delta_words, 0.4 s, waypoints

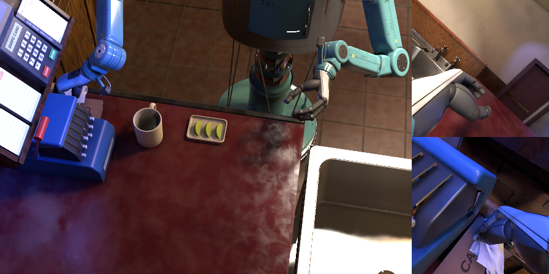R -394 1549 1013, -16 97 -20, -99 -16 4, 0, tips 11 48 124, 21 44 123, 3 59 125. L 236 1462 953, -89 8 -45, -45 0 89, 30, tips 15 -24 124, 21 -69 125, 4 -69 126. Camera 1612, 0 86 51, 100 0 0

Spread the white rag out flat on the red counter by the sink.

R right 7 up 16 tipaway 0 open 1t508533482i497480489m501487495 L right 0t500500500m500500500
